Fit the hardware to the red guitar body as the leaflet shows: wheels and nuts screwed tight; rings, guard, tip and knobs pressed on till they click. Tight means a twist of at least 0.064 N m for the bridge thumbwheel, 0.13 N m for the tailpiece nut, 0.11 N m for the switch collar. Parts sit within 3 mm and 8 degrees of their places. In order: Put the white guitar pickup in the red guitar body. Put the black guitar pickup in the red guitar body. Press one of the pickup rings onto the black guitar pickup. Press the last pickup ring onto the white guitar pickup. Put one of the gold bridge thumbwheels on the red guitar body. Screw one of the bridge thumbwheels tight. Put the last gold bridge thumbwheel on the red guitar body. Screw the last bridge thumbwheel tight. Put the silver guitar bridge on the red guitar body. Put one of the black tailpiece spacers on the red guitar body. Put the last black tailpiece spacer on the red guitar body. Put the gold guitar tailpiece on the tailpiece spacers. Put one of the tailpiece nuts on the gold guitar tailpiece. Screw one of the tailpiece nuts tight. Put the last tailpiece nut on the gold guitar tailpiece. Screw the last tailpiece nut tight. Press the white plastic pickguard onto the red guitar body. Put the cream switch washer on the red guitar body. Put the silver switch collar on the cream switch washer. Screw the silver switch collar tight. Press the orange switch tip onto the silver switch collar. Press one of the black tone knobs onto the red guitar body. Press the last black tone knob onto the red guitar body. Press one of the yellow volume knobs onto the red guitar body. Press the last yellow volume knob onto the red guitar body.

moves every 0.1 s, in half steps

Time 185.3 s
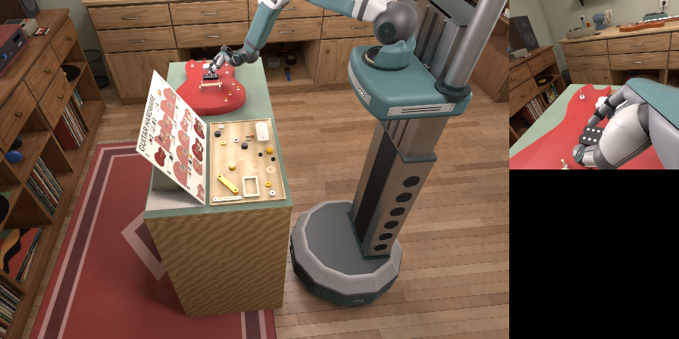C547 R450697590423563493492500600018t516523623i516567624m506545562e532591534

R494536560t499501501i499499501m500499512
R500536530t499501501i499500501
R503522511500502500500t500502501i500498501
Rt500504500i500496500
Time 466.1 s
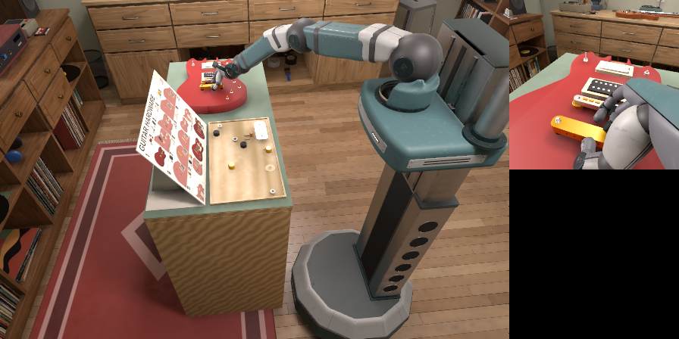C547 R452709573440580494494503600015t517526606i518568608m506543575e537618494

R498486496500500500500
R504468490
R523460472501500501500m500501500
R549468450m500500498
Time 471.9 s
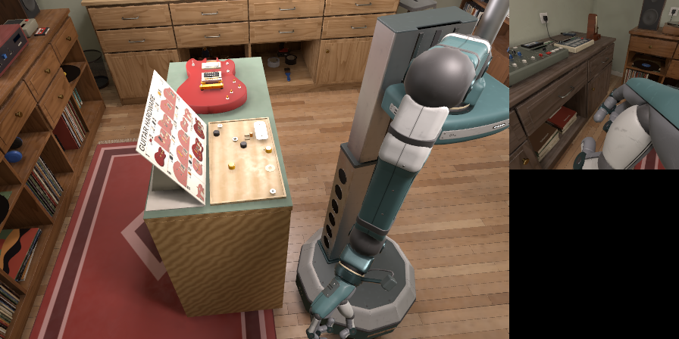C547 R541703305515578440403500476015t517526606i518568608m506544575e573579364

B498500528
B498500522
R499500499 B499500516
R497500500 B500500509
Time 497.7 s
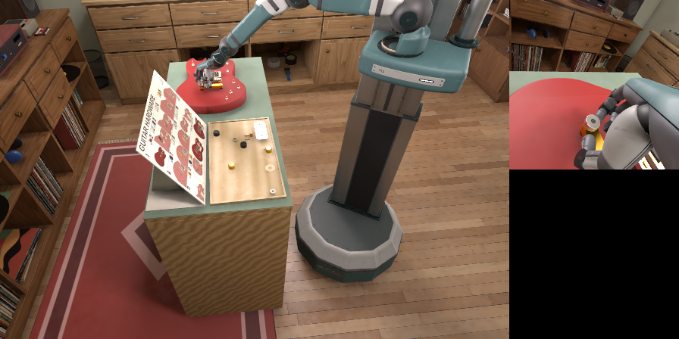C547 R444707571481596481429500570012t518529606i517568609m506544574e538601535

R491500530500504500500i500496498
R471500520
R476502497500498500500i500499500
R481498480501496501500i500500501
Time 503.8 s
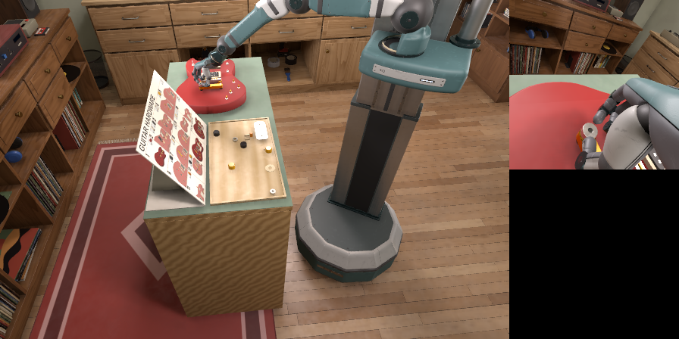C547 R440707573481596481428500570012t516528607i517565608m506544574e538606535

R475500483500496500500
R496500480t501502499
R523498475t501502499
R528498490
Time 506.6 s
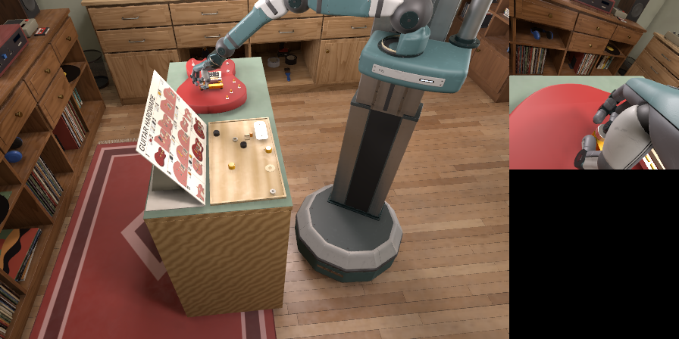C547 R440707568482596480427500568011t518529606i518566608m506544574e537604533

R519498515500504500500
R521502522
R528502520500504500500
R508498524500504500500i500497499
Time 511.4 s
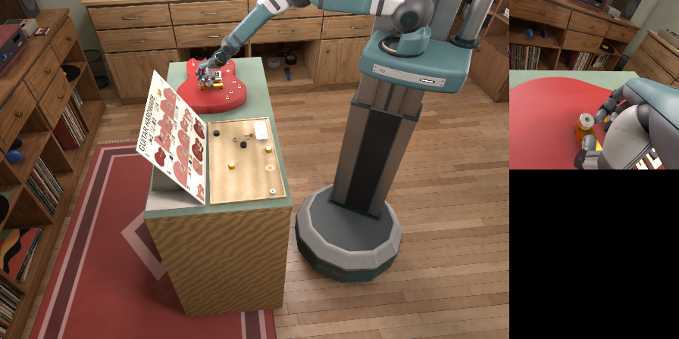C547 R444707573481596481429500571011t518529606i518565607m506544574e538601536

R473500508i500498500
R482500484500498500500i500500501
R481498480500496500500
R475500485500496500500i500501500
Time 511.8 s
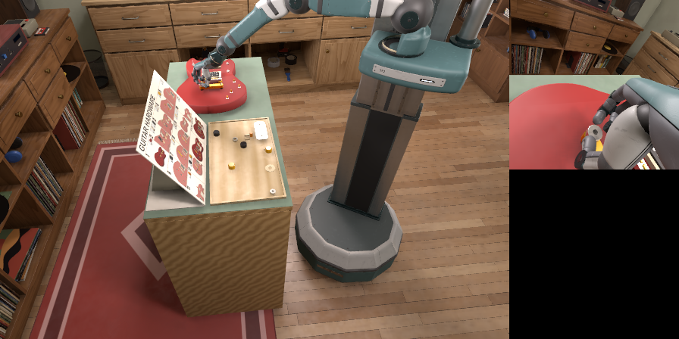C547 R439707571482596481428500569011t517528607i518565608m506544574e538605535

R494500480
R520500475500498500500
R528498490500500500500
R520498513500502500500
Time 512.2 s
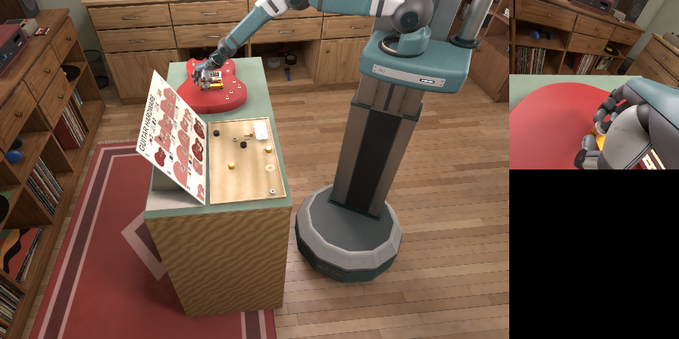C547 R441707568481596481427500569012t518529606i518568609m506544574e537602534

R524502522499504499500
R529502521499504499500
R508500524500504500500i500496498
R481500526
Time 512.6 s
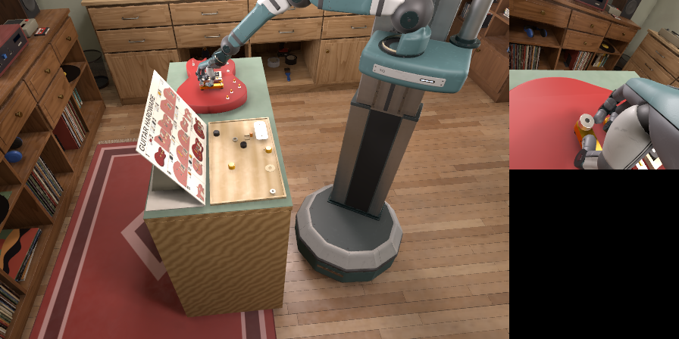C547 R444707573481596481429500571011t518529606i518565607m506544574e538601536

R473502508500500500500i500499500
R481502485500498500500
R478496480501496501500
R475496485
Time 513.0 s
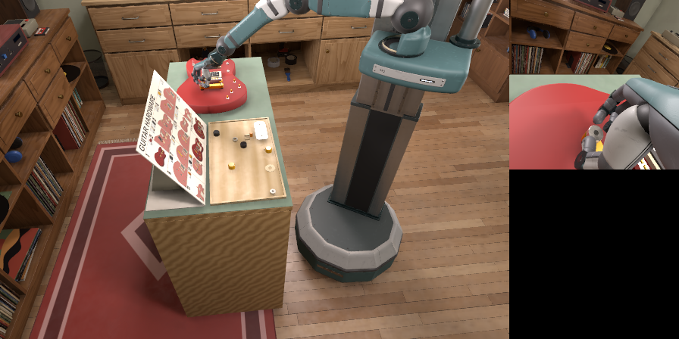C547 R439707571481596481428500569012t517528607i517565608m506544574e538606535

R494498480500498500500
R522502474
R528498490
R520498513500502500500
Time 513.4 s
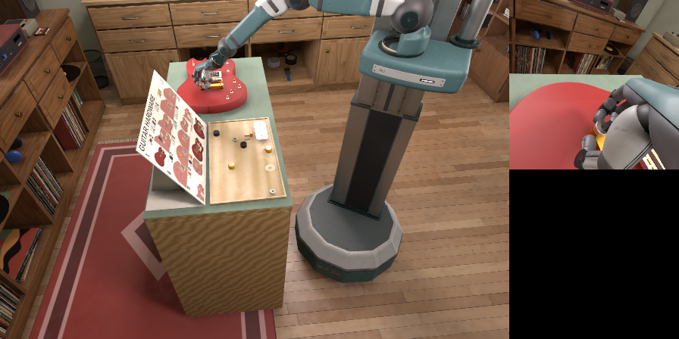C547 R441707568481596481427500569012t518529606i518567609m506544574e537602534

R521500522500504500500
R528500520
R508500524500504500500
R481500526i501496498
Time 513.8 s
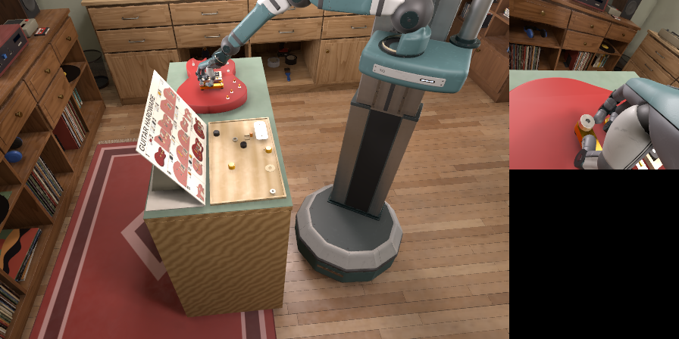C547 R444707573481596481429500571011t518529606i517566608m506544574e538601536

R473502508
R482502487500498500500i499500500
R479498481500496500500i500501501
R475498485500496500500
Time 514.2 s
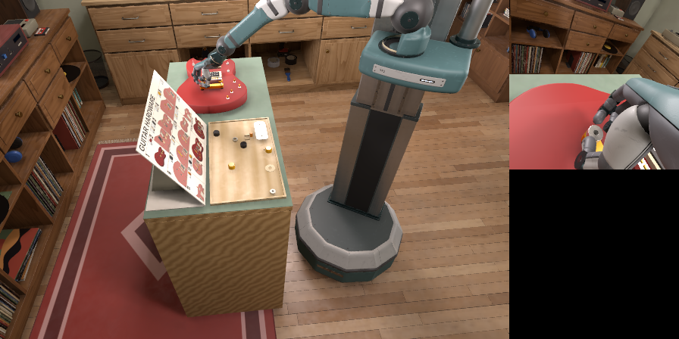C547 R439707571482596480428500569012t517528607i518565608m506544574e538606535

R494498480
R520500475500498500500
R526498489500500500500
R518498513500504500500
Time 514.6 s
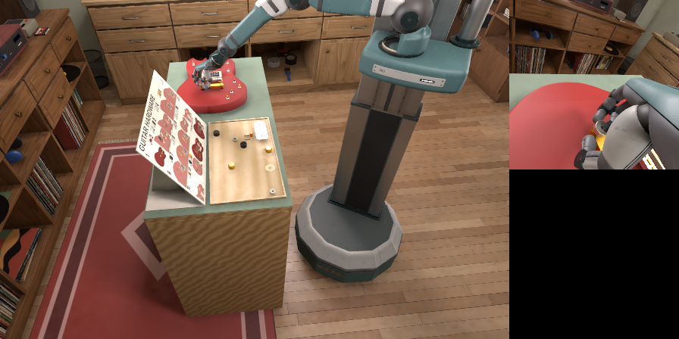C547 R441707568481596480427500569012t518529606i518567609m506544574e537602534

R513502531
R517502532500506500500
R512498519i499498499
hold
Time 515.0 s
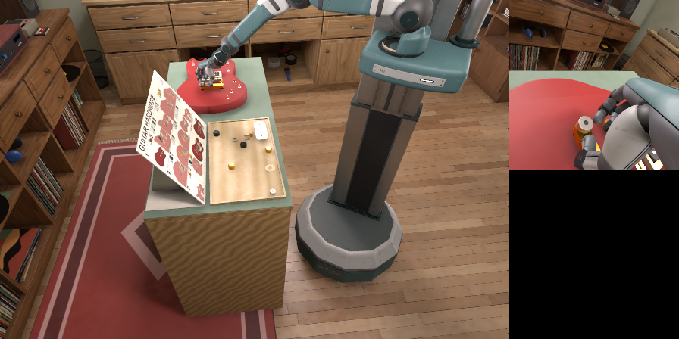C547 R444707573481596481430500571011t518529606i518566608m506544574e538602536

hold
hold
R500500500
R494500503
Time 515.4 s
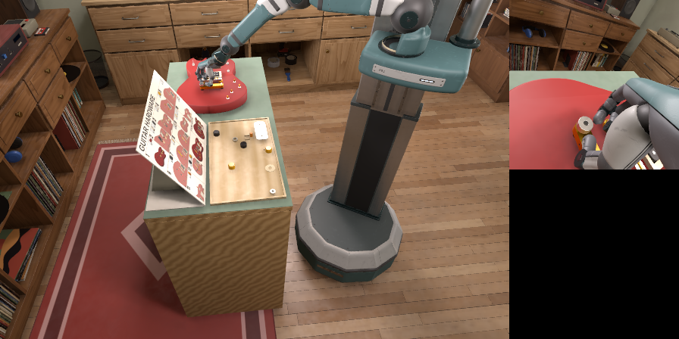C547 R443707574481596481430500571011t518529606i517565608m506544574e538602536

R488500510
R486500506
R490500488500498500500
R482500478500496500500
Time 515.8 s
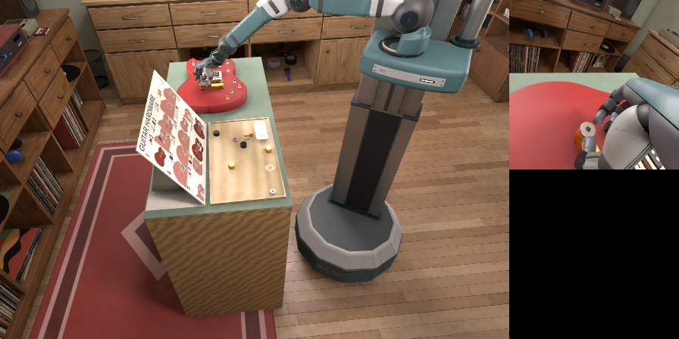C547 R442707574481596481429500571012t517528607i517565608m506544574e538605536

R474500484500496500500
R484500485
R509498476500498500500
R525500479
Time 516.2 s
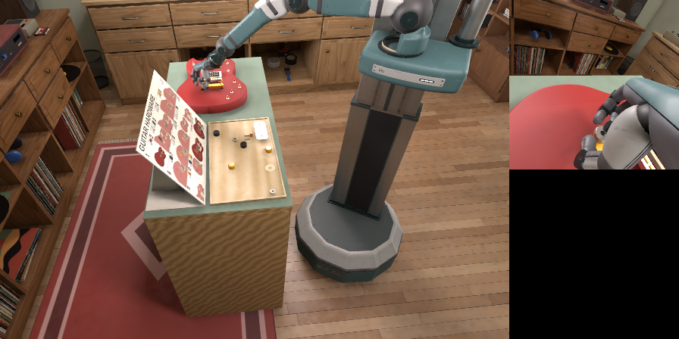C547 R440707569482596480427500569011t518528606i517565608m506544574e537605534

R523498502500502500500
R518500519500504500500
R529502521i500498499
R521500519500504500500
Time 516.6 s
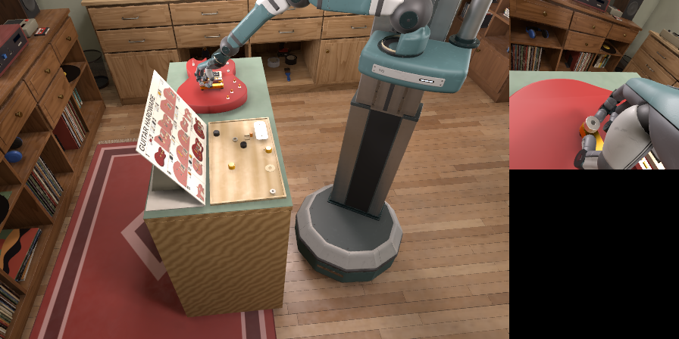C547 R443707571481596481428500570012t518529606i517568609m506544574e538601535

R493500526
R474500519
R479502497500498500500
R482498481t500501500
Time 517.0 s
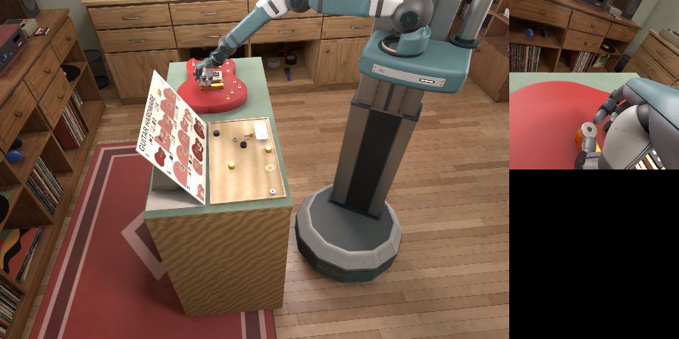C547 R441707573481596481429500570012t517527607i517565608m506544574e538605536

R474498484500496500500
R482500484
R509500476500498500500t501502499
R526498481
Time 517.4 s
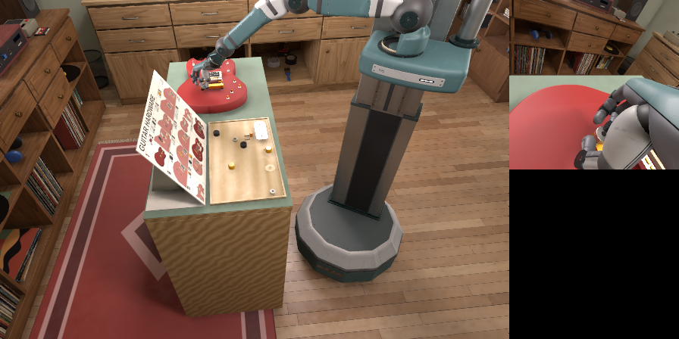C547 R440707568482596480427500569011t518529606i517565608m506544574e537605534

R523498502500502500500
R518500519500504500500t499500500
R528502520
R519500520500504500500
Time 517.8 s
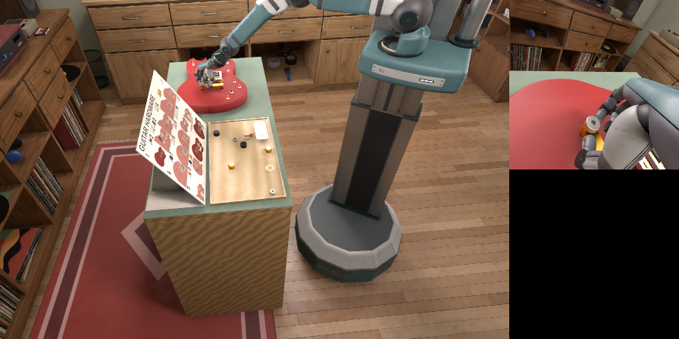C547 R444707571481596481429500570012t517529606i517568608m506544574e538600535

R494500527
R474500519
R479502494500498500500
R482498481500496500500t501501500
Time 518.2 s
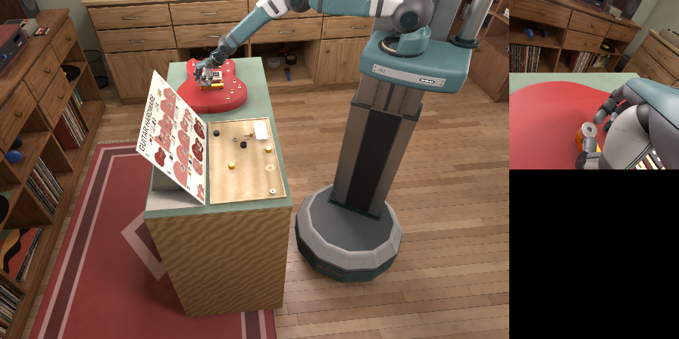C547 R441707573481596481429500570012t516528607i517565608m506544574e538605536

R474498484500496500500
R482500484t502501499
R509500476500498500500
R526498481
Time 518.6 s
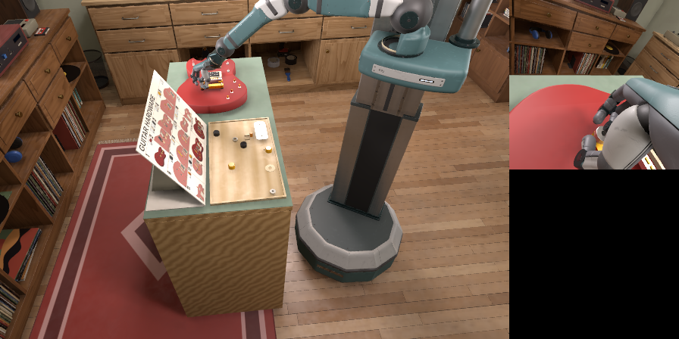C547 R440707568482596480427500569011t518529606i517565608m506544574e537605534

R521498503500502500500
R518500519500504500500t499500500
R528502520500504500500
R521500519500504500500
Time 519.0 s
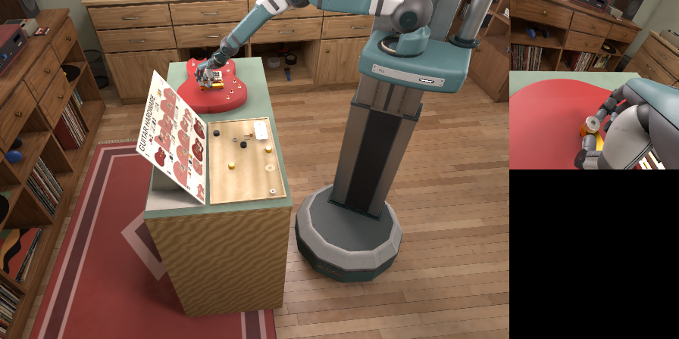C547 R444707572481596481429500570012t517529606i517568608m506544574e538601535

R494500527500504500500
R474500519500502500500i500498499
R479502497500498500500
R482498481500496500500
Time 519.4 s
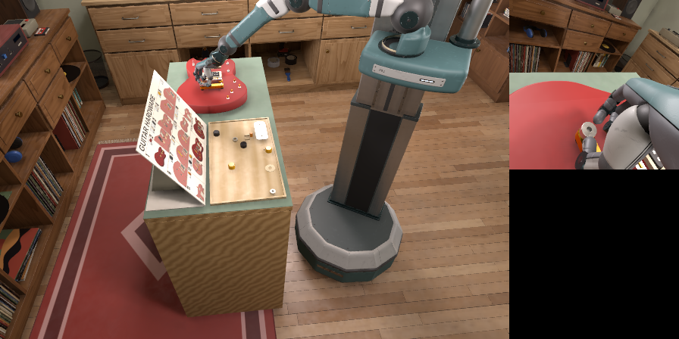C547 R441707573481596481429500570012t516528607i518565607m506544574e538605536

R472498483500496500500
R482500484t502501500
R510500477500498500500
R526498481
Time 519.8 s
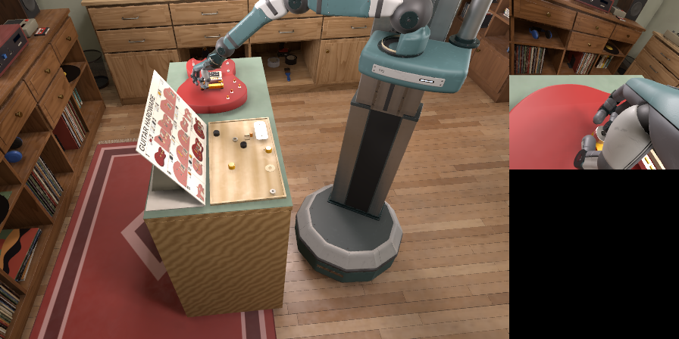C547 R440707569482596480427501569011t518528607i518565607m506544574e537605534

R523498502501502501500
R518500519500504500500t499500500
R528500520i500498499
R519498520500504500500
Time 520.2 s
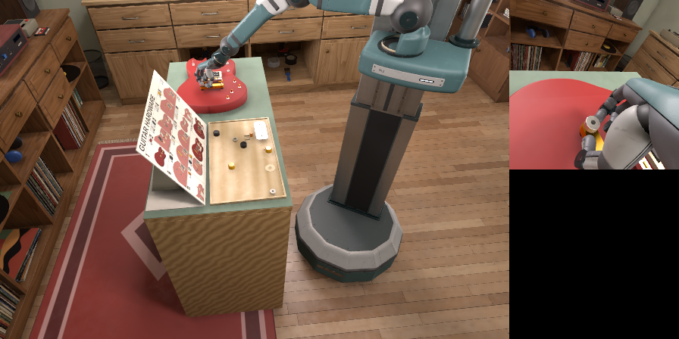C547 R443707571481596481429500570012t518529607i517568608m506544574e538600535

R493500526500504500500i501496499
R474500519500502500500
R480502495500498500500i500499500
R484500479500496500500i500501500
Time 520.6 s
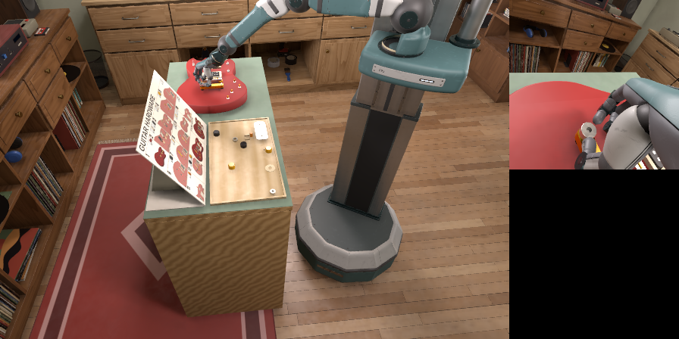C547 R441707573481596481429500570012t516527607i518564608m506544574e538605536

R475498483500496500500
R482500484500496500500t502502499
R509500476
R526498481
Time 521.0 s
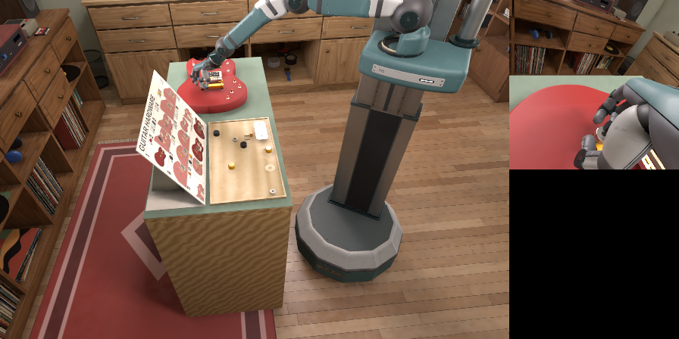C547 R439707569482596480427500569011t518529606i518566608m506544574e537605534

R524498503500502500500t499500500
R514500524500504500500
R515502533500506500500i499498499
R514500526i500497499
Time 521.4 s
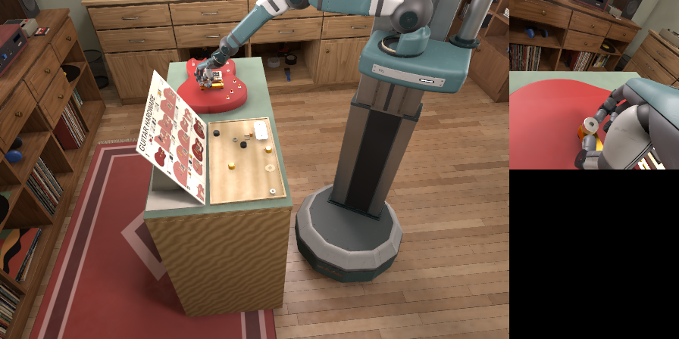C547 R443707573481596481429500571011t517529606i517566608m506544574e538602535

R508498512500502500500
R501500501i500499500
hold
R500500500
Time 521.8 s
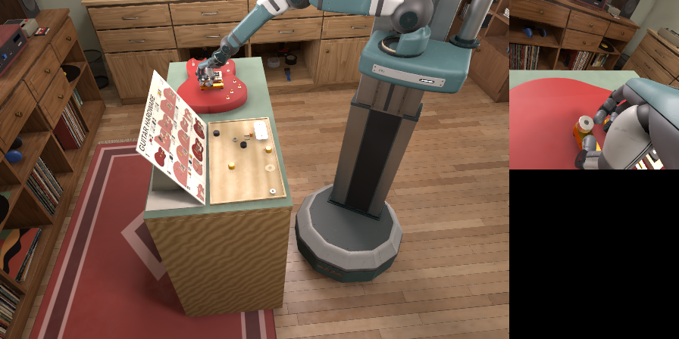C547 R444707574481596481430500571011t517529606i518565608m506544574e538602536

R494498503
R485500511
R483500506
R488500489500498500500
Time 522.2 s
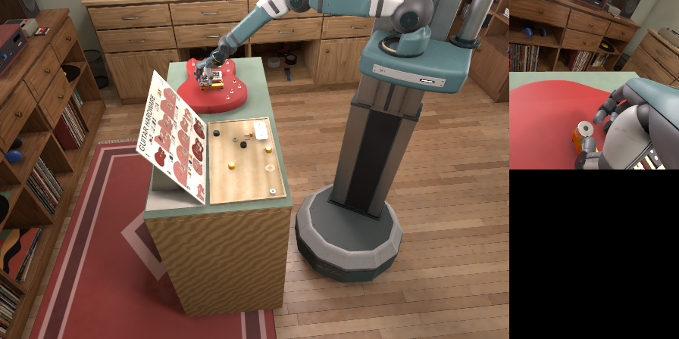C547 R442707574481596481429500571012t516527607i517565608m506544574e538605536

R482498478500496500500t501501499
R474500484500496500500t502501499
R482500484
R509498476500498500500t501502499
